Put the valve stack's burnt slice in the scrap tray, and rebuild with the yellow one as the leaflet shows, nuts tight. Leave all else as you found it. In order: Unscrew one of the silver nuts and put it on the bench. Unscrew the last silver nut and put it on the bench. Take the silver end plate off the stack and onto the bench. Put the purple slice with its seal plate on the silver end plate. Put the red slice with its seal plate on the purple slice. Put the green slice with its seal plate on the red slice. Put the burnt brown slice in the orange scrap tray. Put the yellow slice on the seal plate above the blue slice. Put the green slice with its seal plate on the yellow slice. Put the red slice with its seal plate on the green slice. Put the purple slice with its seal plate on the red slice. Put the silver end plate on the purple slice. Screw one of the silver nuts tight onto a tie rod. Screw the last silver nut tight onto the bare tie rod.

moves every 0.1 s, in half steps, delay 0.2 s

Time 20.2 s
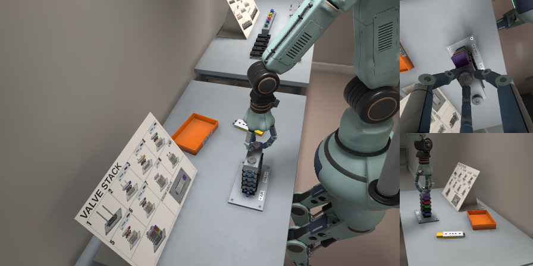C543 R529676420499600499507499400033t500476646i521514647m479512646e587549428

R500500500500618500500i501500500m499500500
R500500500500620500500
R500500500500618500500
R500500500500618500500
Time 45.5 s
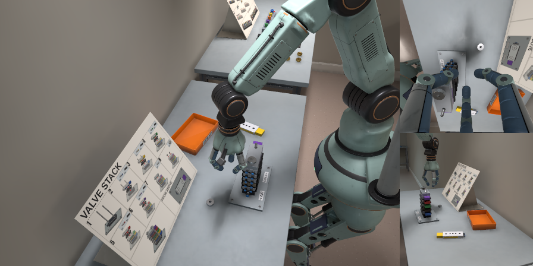C543 R506674399499600500448500585036t500474647i522513647m477513647e570556420

R535472510503590499500
R533472510500590500500
R532472511500590500500
R534470512502590501500
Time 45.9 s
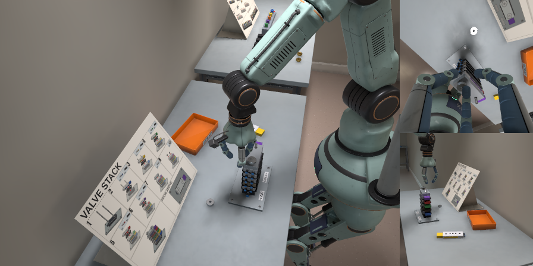C543 R514668401500600500511500599036t500474647i522513647m477513647e579552423

R533474510502588501500
R531486509500580500500
R525502507501566498500
R517526506501546498500
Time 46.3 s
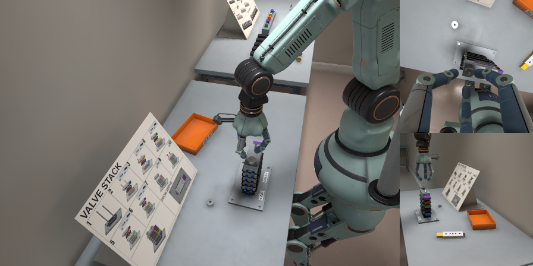C543 R521663403499600500569500572036t500474647i522513647m477513647e587549425

R509546503500530500500
R506552502500514500500
R502548501
R500536500500500500500
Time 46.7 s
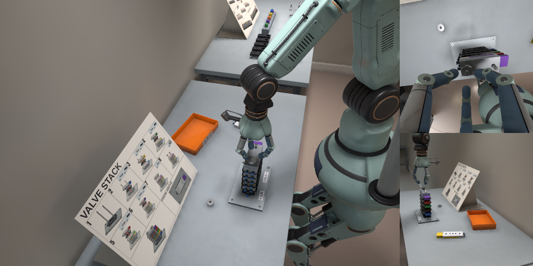C543 R523671404500600500585500553036t500474647i522513647m477513647e584550424

R500526500
hold
hold
hold
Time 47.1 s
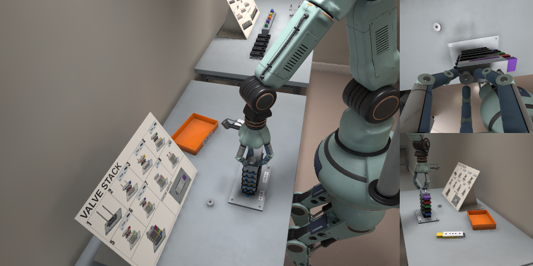C543 R523677404500600500585500553036t500474647i522513647m477513647e580552423

hold
R500502500
hold
hold
hold
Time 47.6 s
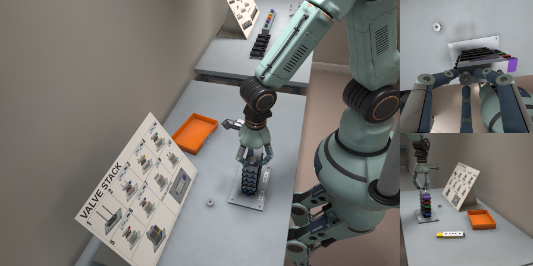C543 R523677404500600500585500553036t500474647i522513647m477513647e580552423

R500498500500498500500t500505500i495497500m505497500
R500498500500496500500
R497498501500492500500t500505500i495497500m505497500
R497498501500486500500t500505500i495497500m505497500
R500500500500476500500t500500499i499499500m505497500
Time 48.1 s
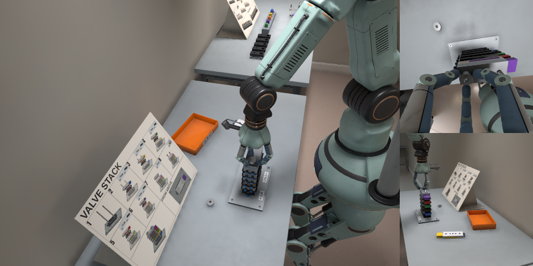C543 R523676404500600500583500556026t500478647i518511647m482511647e580552423

R500500500500462500500t500503499i496497498m504498498
R500500500500438500500t500509496i489493494m510495494
R498500499498416499500t500512495i486490492m513494492
R498500499498398499500t500510496i488489493
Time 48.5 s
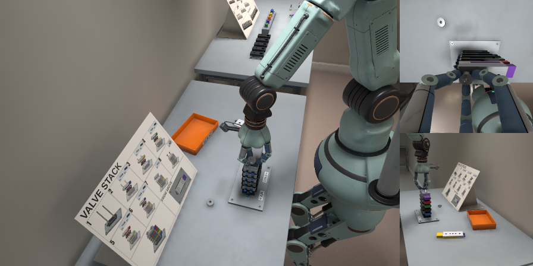C543 R523676404500600501563500578023t500480647i516512647m483508647e580552423

R500498500500388500500i489487493m513496494
R500498500500382500500t500510496i489486493m515496494
R500498500498380499500t500509496i490486493m514497494
R500498500498380499500
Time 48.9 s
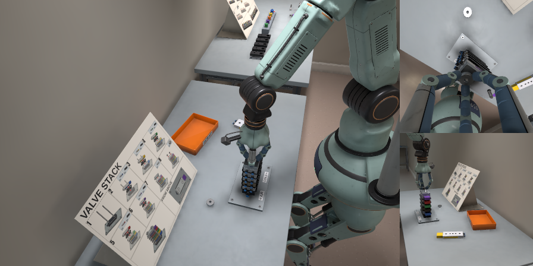C543 R523676404500600501499499600022t500481646i515512647m483508646e580552423

R500498500498382499500
R501498498500380500500
R501498498500380500500t500510495i489486492m514496493
R501498498498382499500t500511495i487485491m516495492
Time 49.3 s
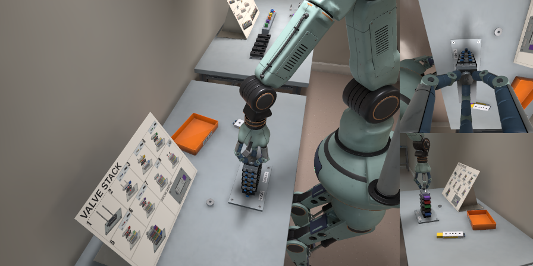C543 R523676404500600500422500562022t500481646i515511647m484508646e580552423

R501498498499380497500t500513494i486484490m518494491
R501498498500382500500i485484489m518493490
R501498498500382500500
R503498499498382499500
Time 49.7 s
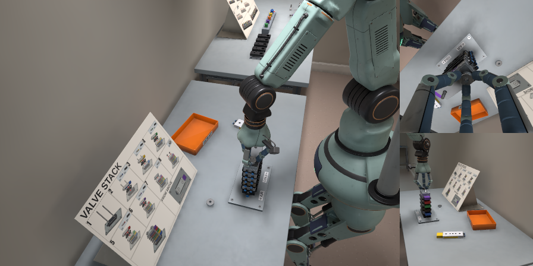C543 R523676404500600500402500479021t500481646i516511647m484509646e580552423

R503498499499382497500
R503498499500380500500
R503498499500380500500
R502498501500380500500m517494492
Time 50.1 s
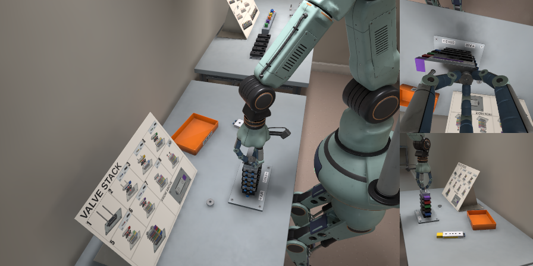C543 R523676404500600500454500411021t500481646i516510647m485509646e580552423

R502498501500382500500
R504498501498382499500
R504498501499382497500
R501498503500380500500
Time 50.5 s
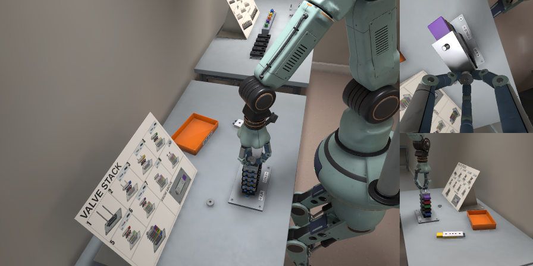C543 R523676404500600500540500408021t500481646i517510647m486509646e580552423

R501498503500380500500
R501498503500382500500
R501500503498392499500m515492491
R499498502498432499500
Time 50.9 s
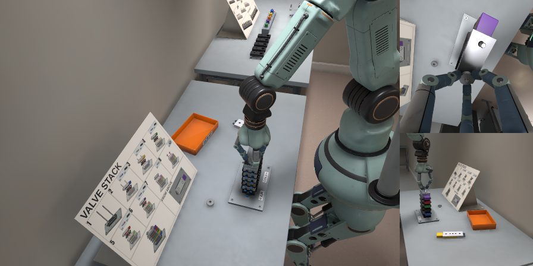C543 R523676404500600500596500474021t500481646i517510647m486510646e580552423

R499498502500474500500
hold
hold
R499498502500512500500t500507497i491492495m508496496
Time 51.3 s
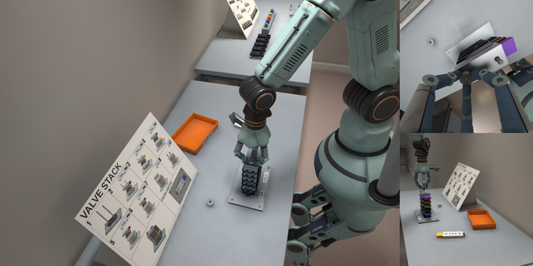C543 R523676404500600500599500515021t500481646i517510647m486509646e580552423

R499498502500530500500t500499500i499500500m501500500
R499500502500566500500t500498500i502501500m498501500
R499500502502600501500t500496500i503502500m496502500
R499500502502616501500t500496500i504502500
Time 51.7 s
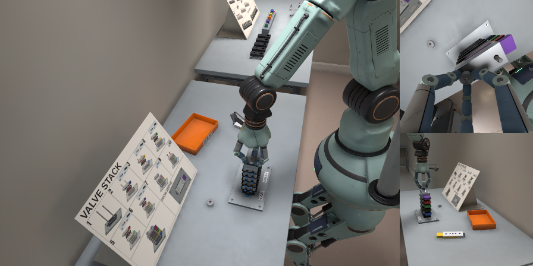C543 R523676404500600500600500499024t500479646i518510647m485510647e580552423

R500500500502620501500t500498500i503502500m497501500
R500500500500620500500m497501500
R500500500500620500500t500499500m497501500
R500500500500618500500
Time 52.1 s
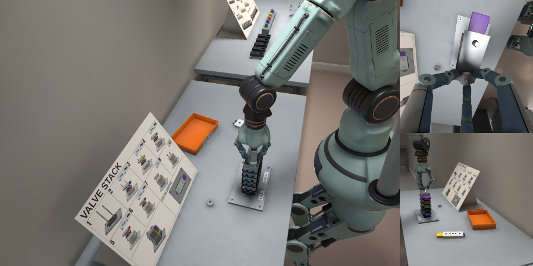C543 R523676404500600500565500424032t500476646i522512647m481512646e580552423

R500500500502618501500
R500500500502618501500m499500500
R500500500500618500500
R500500500500618500500
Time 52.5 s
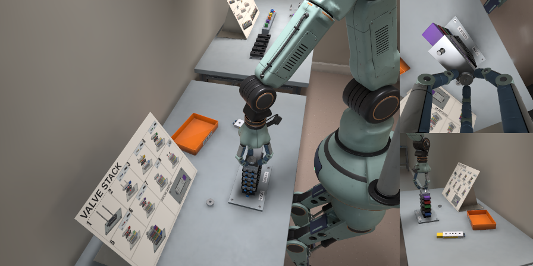C543 R523676404500600500482500402034t500475646i522512647m479513646e580552423

R500500500500620500500
R500500500500618500500
R500500500500620500500
R500500500502620501500
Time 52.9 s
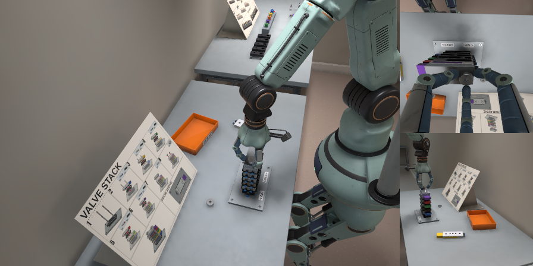C543 R523676404500600500413500452035t500475646i522512647m478513646e580552423

R500500500502620501500
R500500500500618500500
R500500500500618500500
R500500500502618501500
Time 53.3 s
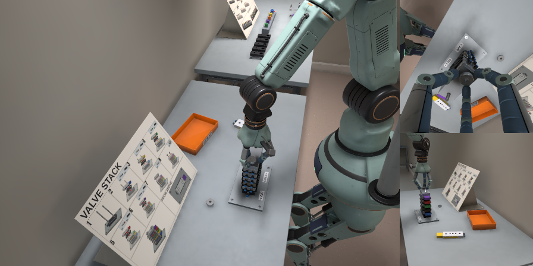C543 R523676404500600500412500548035t500475646i522512647m478513646e580552423

R500500500502618501500
R500500500500616500500
R500500500500620500500
R500500500502620501500
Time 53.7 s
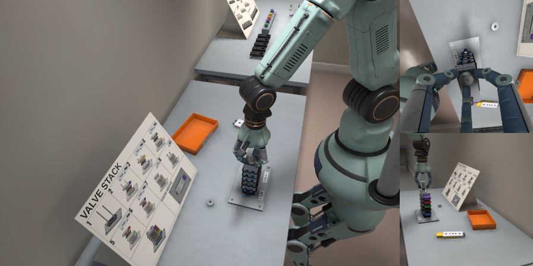C543 R523676404500600500470500595035t500475646i522512647m478513646e580552423

R500500500502618501500
R500500500502620501500
R500500500502610501500
R500500500502570501500
